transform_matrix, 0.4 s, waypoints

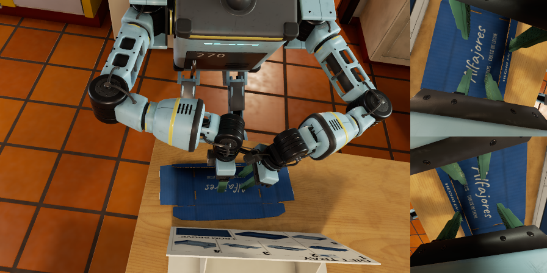R 502 -42 40, 3 0 -100, 100 0 3, 80. L 507 33 17, 1 -43 -90, -100 -1 -1, 30. Base. Camera 982 -192 942, -56 11 -82, 6 99 9
right matrix: 0.005 0.999 0.035 0.502 1.000 -0.005 -0.001 -0.042 -0.001 0.035 -0.999 0.040; gripper: 0.080
left matrix: 0.002 -1.000 0.009 0.507 -0.903 -0.006 -0.429 0.033 0.429 -0.007 -0.903 0.017; gripper: 0.030
base: 0.000 0.000 0.000

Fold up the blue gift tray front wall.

right matrix: 0.005 0.999 0.036 0.488 1.000 -0.005 -0.001 -0.042 -0.001 0.036 -0.999 0.051
left matrix: 0.001 -1.000 0.002 0.506 -0.908 -0.001 -0.419 0.033 0.419 -0.002 -0.908 0.004
